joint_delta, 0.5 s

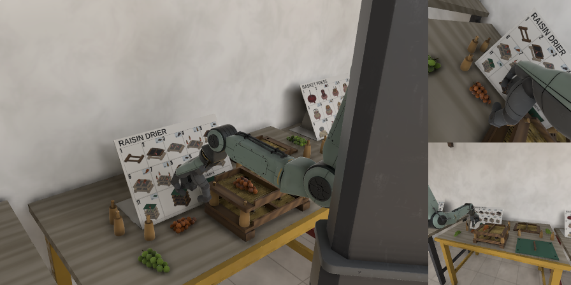R joints -51 7 89 3 -62 -13, 403 429 103, 4 -9 -100, 47 88 -6, 30, tips 22 22 130, 22 90 131, 8 53 89, -13 49 79. Torso joints 789. Base. Camera -660 245 782, 91 10 -41, 11 -99 1

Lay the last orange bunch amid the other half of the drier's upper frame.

R422522384340592761499t500500500i500501501m500500500r500500500 B500500500
